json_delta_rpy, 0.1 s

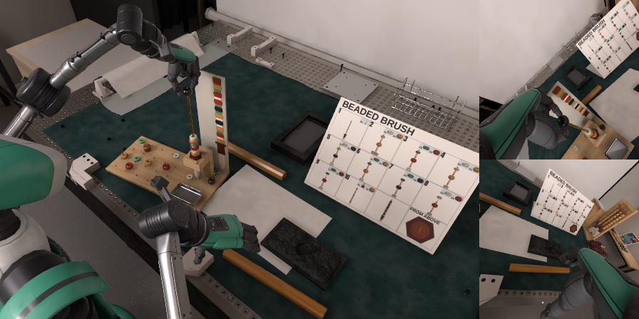R 382 -311 1033, 0 0 -100, 92 -38 0, 96, tips 15 -12 123, 21 106 124, 4 106 125, -13 107 122, -28 104 102. L 593 11 1182, 0 0 -100, -99 12 0, 12, tips 15 -28 124, 15 -64 125, 7 -45 63, -10 -42 56, -22 -41 51. Base. Camera 116 -598 1706, 52 47 -72, 66 -75 -1

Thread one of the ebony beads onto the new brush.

{"left": {"position": {"x": -0.2, "y": -0.4, "z": -1.3}, "grip": 0.00}}
